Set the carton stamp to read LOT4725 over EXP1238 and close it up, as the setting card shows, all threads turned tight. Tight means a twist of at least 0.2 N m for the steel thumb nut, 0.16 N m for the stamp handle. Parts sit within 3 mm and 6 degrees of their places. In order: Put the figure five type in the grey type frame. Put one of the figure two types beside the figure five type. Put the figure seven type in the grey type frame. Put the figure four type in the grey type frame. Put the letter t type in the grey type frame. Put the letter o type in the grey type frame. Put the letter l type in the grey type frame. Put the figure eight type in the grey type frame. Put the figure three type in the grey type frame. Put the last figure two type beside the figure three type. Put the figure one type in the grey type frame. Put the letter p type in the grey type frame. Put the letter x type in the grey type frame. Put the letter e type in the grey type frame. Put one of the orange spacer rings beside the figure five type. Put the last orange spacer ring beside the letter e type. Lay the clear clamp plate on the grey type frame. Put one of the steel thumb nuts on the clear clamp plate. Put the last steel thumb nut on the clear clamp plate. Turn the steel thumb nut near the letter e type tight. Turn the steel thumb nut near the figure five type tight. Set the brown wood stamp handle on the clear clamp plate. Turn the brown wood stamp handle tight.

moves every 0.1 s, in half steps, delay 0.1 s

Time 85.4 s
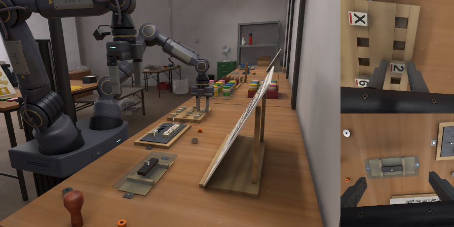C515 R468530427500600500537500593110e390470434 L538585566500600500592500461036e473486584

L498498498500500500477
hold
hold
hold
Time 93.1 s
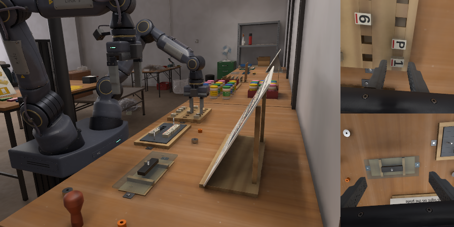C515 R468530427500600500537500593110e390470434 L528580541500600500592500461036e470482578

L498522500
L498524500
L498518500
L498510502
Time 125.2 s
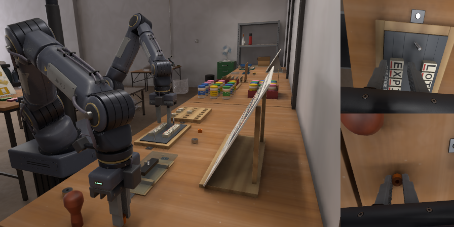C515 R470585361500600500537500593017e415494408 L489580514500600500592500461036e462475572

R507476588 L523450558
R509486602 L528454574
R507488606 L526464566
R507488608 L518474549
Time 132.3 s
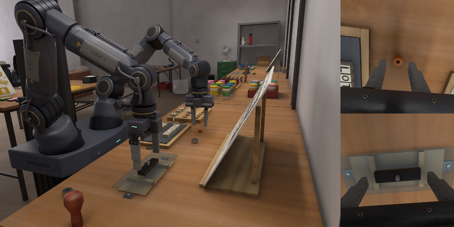C515 R480579415500600500539500592104e414479426 L527583503500600500593500464039e484490559

L500530498
L500530498
L498522500
L498512502
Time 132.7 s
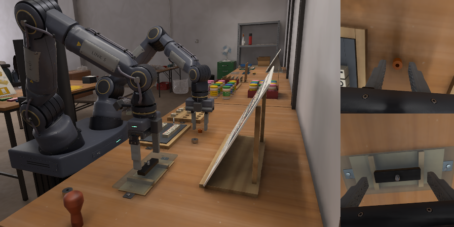C515 R480579415500600500539500592104e414479426 L527588503500600501593501464039e485492558

hold
hold
L498498500498500500469
hold
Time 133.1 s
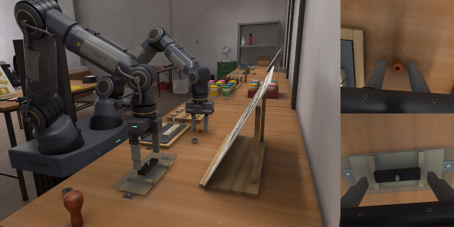C515 R480579415500600500539500592104e414479426 L527590503500600500593500464039e486493558

hold
hold
hold
hold
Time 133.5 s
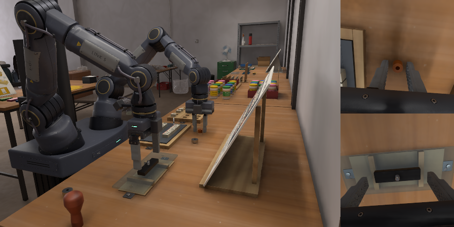C515 R480579415500600500539500592104e414479426 L527589503500600500593500464024e486493558

hold
hold
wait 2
L498472502
L492448505
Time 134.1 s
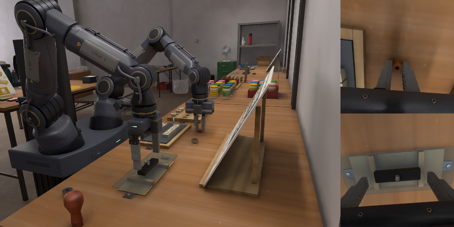C515 R480579415500600500539500592104e414479426 L527589503499600500593500464017e486493558

L471442516
L447454533
L428460546
L416466553
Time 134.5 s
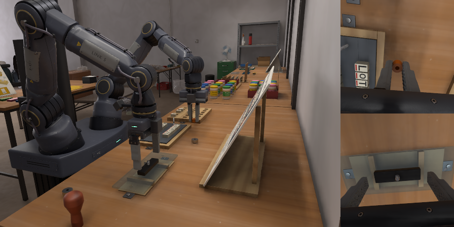C515 R480579415500600500539500592104e414479426 L519578508500600499593500464017e478485563

L414472553
L422478549
L443496535
L467514519
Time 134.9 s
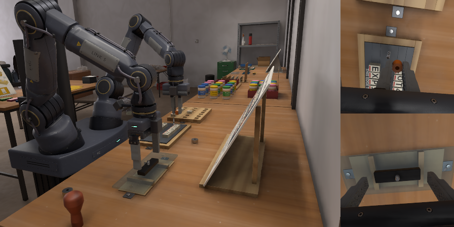C515 R480579415500600500539500592104e414479426 L502572519500600499593499464017e463476573

L487514507
hold
hold
L498504500
L498510500
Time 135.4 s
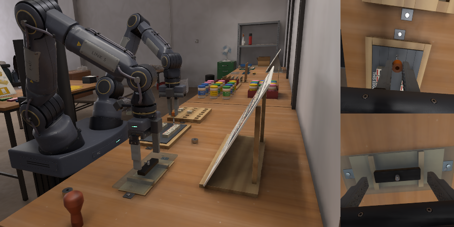C515 R480579415500600500539500592104e414479426 L500575520500600500593500464017e461475575

L498516500
L498516500
L498510500
hold
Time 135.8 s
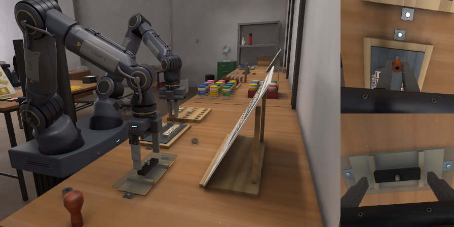C515 R480579415500600500539500592104e414479426 L500578520500600500593500464017e462476574

hold
L498512502
L498528502
L498534500
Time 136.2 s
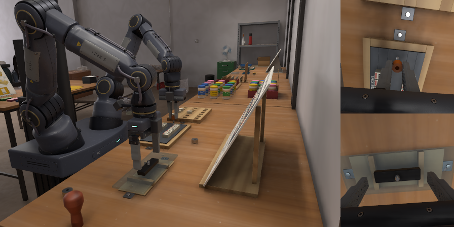C515 R480579415500600500539500592104e414479426 L500579520500600500593500464017e463476574

L498528500500498500512
L498516500
hold
hold
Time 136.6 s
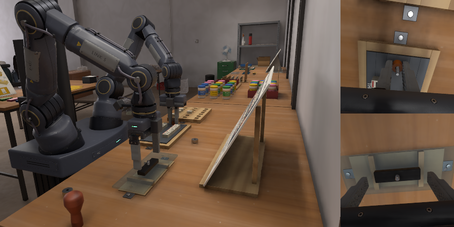C515 R480579415500600500539500592104e414479426 L500585520499600500594500465019e467478572

hold
hold
R500512500
R502526500
R500530500
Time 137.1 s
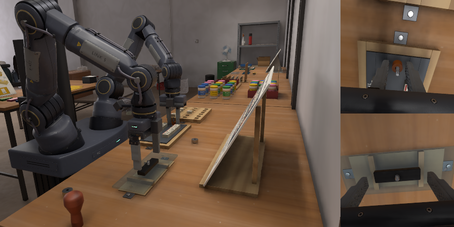C515 R480580415500600500539500592104e414479426 L500585520499600500594500465029e467478572

R498522500
R498510500
hold
hold
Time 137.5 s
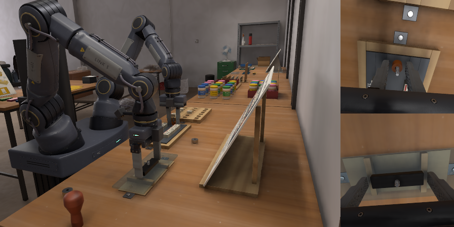C515 R480584415500600500539500592104e417481425 L500585520499600500594500465029e467478572

R498498500500500500474
hold
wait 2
R498500502
hold
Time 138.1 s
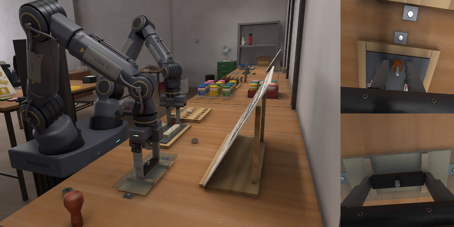C515 R480585415500600500539500592090e417481425 L500585520499600500594500465029e467478572

hold
hold
R498474504 L498478500
R501450512 L500454502
R503446540 L501440510500494498500
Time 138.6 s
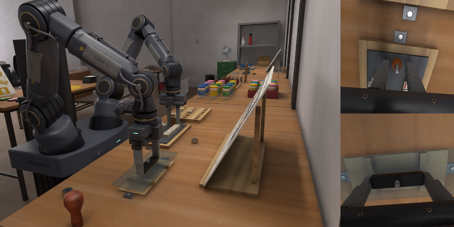C515 R480581415499600500539500592090e416480426 L500582520499600500594500465029e466478572

R508462572 L506442522500488500500
R510476593 L516454543500482500500
R513486603 L525470562500480500500
R513490607 L530478576502478500500
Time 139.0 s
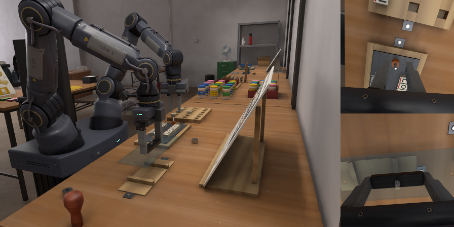C515 R482574432500600500539501592090e414477431 L502571527500600500597500475029e458474577

R511492609 L533480583502476500500
R511492607 L531480584500476500500
R511492609e527502532 L531480580500478500500
R511490609e529504534 L523486560500482500500
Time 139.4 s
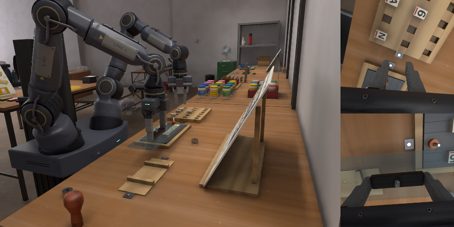C515 R485573455499600499539501592090e418475439 L510567544500600500600500492029e451473581

R511490609 L516490541500488500500
R511490607 L508494519
R511492607 L501496506502498500500
R511492603 L498498500
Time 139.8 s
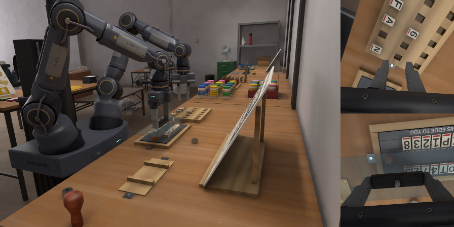C515 R488571479499600499539501592090e425476447 L513565552500600500600500499029e450473583

R510496595
R505508564
R501520534
R499516512
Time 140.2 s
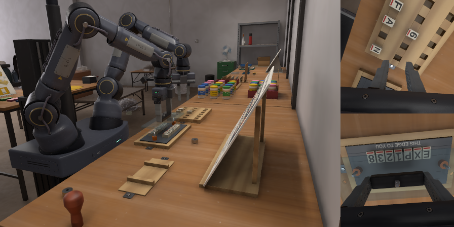C515 R490572497499600499539501592090e432478458 L513565552500600500600500500029e450473583

hold
hold
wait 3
R498498496
hold
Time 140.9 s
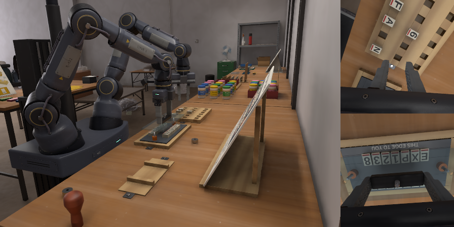C515 R491574498500600500539500592090e433479459 L513565552500600500600500500029e450473583

hold
hold
R498502498
R498508498
R498512498
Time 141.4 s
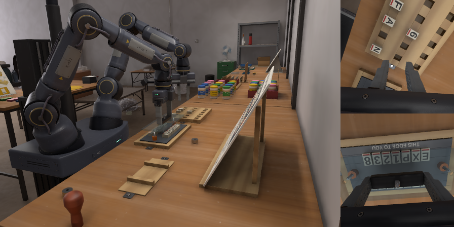C515 R491575497500600500539500592090e433479459 L513565552500600500600500500029e450473583

R498514498
hold
R496502500
hold
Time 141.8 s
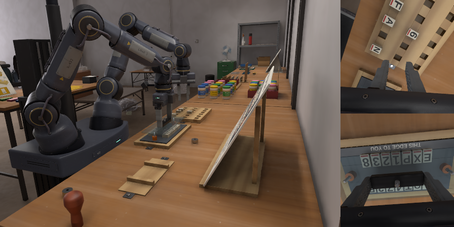C515 R491577497500600500539500592090e434480459 L513565552500600500600500500029e450473583

hold
R498504498
R498512498
R498516498
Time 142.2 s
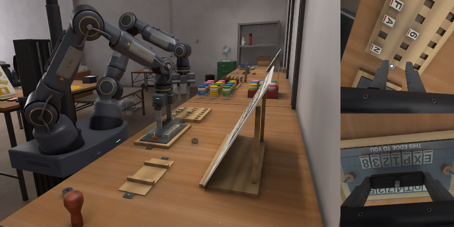C515 R490578497500600500539500592090e434480459 L513565552500600500600500500029e450473583

R498514498500500500512
R498508498
hold
hold
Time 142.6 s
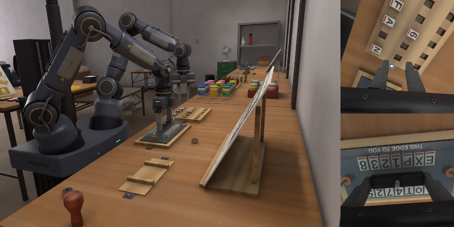C515 R490581497500600500539500592096e435481460 L513565552500600500600500500029e450473583

hold
R498498500
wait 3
R498472498500498500500 L498498498500454498500
R496448494500494500460 L498498498500408498500
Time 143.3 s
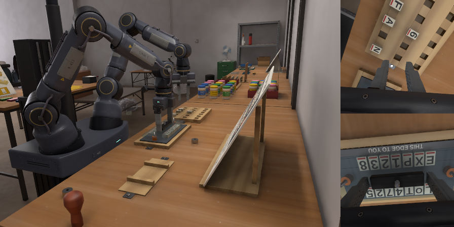C515 R490581497499600500538501592102e436481460 L513565552500600500600500505029e450473583

R484448479500484498460 L496498498500392500500
R474460458500474500460 L498498500500390500500
R465480441500468500500 L498498500500390500500
R458496429500464500460 L498498494500394500515
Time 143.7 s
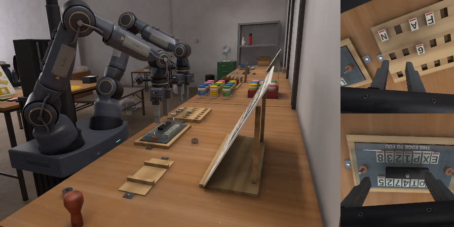C515 R487571491500600500524500597088e429477455 L513565552500600500565500576029e449472582

R456504425500466500464 L500502472500430500500
R455504423500466500500 L503508446500462500500
R455504423500464500500 L505512417500472498500
R456504425500464500500 L506514401500472498500
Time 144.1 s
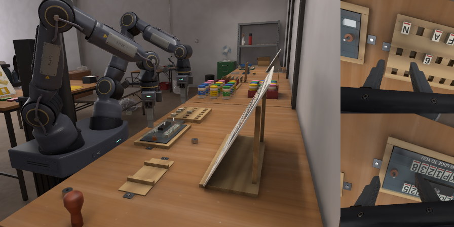C515 R478572475500600500498500600053e419474444 L514567544500600500523500597044e452473579

R456504425500466500500 L505514395500470500500e557516459
R456504427498466502500 L507514395500468500500
R456504427498466500500 L507516395500468500500
R456506425500464500500 L505516393498470500500
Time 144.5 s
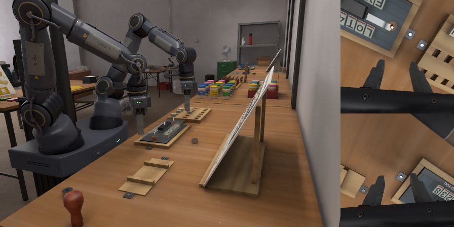C515 R468573459500600500471500596044e407472436 L516570521500600501500499600044e463476570

R454506426500464500500 L505514393498470498500
R456504425498466500500 L507514395500468498500
R456504425498464500500 L507516393500468498500
R456504427500464502500 L507516397498468500500
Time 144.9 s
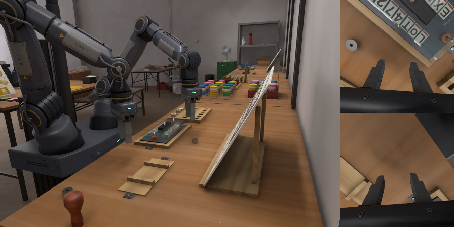C515 R459574442500600500447500585044e395471432 L517574497500600501476499597044e472480554

R454504426500464502500 L508518399498470500500
R456504427498466500500 L507520411500472498500
R458504427498464498500 L503528442500478498500
R456504427500464500500 L502534472498486498500
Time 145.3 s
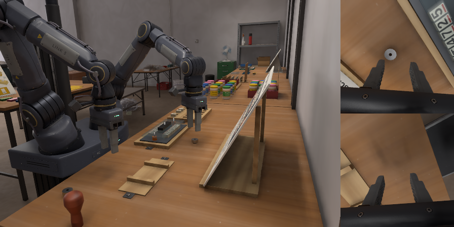C515 R449575426500600500426500568044e386471432 L519578476500600501455499589044e477488536

R456504427500464500500 L499522492498492500500
R456504427498464500500 L498506500
R456504427498464500500
R456504427498464500500
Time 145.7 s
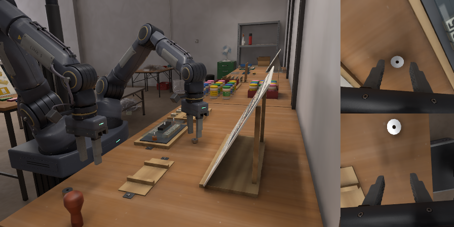C515 R439577410500600500411500545044e381471432 L519583474500600501451499587044e478491532

R458506427498464500500
R460512433498466500500
R472522456500474500500
R486530479500480500500
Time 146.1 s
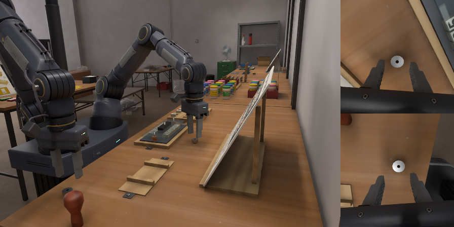C515 R430579394500600500402500521044e381471431 L519583474500600500451500587044e478491532

R495520492
hold
R498498502
hold
hold
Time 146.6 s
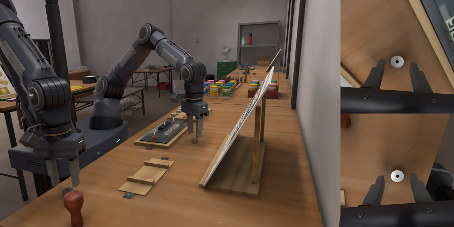C515 R430583392500600500401500515044e383472429 L519583474500600500451500587044e478490532

hold
R501498506
L500498504
hold
R498498504
hold
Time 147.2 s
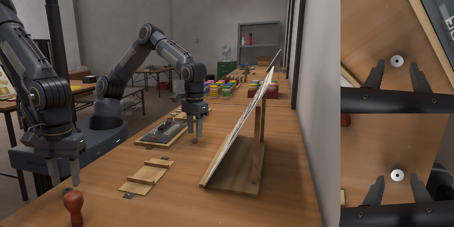C515 R430583393500600500401500515044e383472429 L519583474500600500451500587044e478490532

hold
L498514502
L498530502
L498532502
L500522500
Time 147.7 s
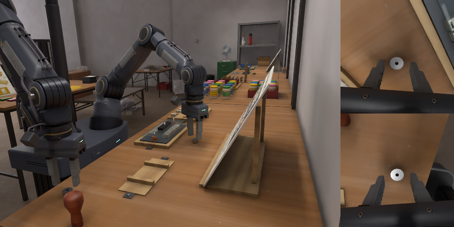C515 R430583393500600500401500515044e383472429 L519586474500600500451499587044e479492532

L500512502
hold
hold
L498498502500500500469
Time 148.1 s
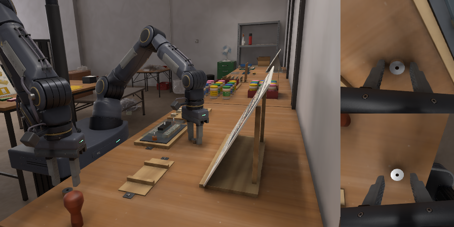C515 R430583393500600500401500515044e383472429 L519589474500600500451500587044e480493531

hold
hold
hold
hold
hold
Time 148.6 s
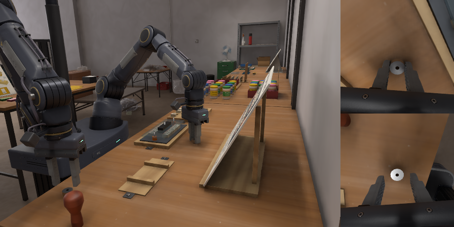C515 R430583393500600500401500515044e383472429 L519589474500600501451499587025e480493531

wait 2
L498476502498496498500e497494512
L497454508498492498500
L486448529500486500500
L476454550500480502500
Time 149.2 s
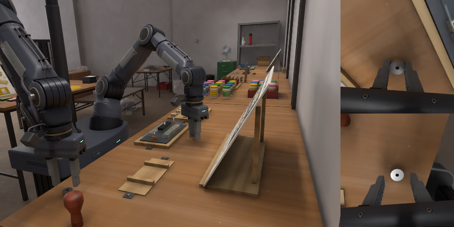C515 R430583393500600500401500515044e382472429 L519584475501600500448501586025e479491533

L470464573500472500500
L465476587500470500500
L462482592500470500500
L460482592500470502500
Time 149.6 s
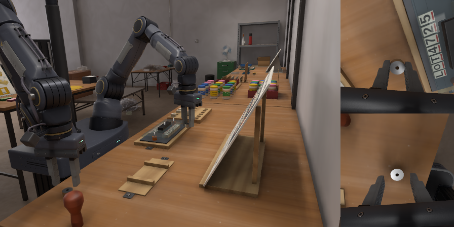C515 R430583393500600500401500515044e383472429 L513577489501600500433501574025e471481545

L460480592500470502500
L461482590502470500500
L465484583502474500500
L470488573500476502500
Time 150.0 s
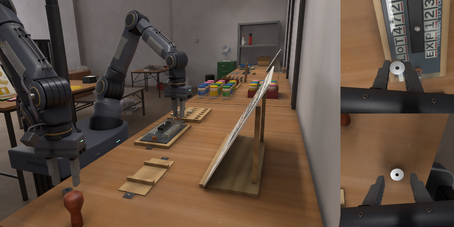C515 R430583393500600500401500515044e383472429 L504573509501600500418501557025e460473559

L478504552500480502500
L488518527502480500500
L497514510502448500500
L498504502500412500500
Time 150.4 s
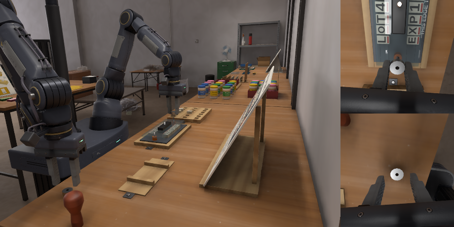C515 R430583393500600500401500515044e383472429 L500574520500600500409500542025e454471566

L498500500500394500500
L498498500500398498500
L500498500500436498500
hold
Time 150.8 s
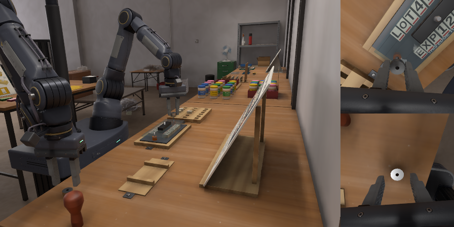C515 R430583393500600500401500515044e383472429 L500575520500600500404500472025e453470563

L498500502500496500500
L498498502
hold
hold
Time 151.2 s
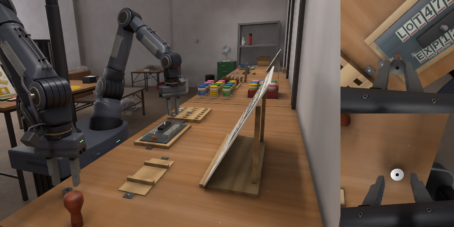C515 R430583393500600500401500515044e383472429 L500575520500600500407500463025e452470563

L498504502
L498510504
L498514504
L498514502
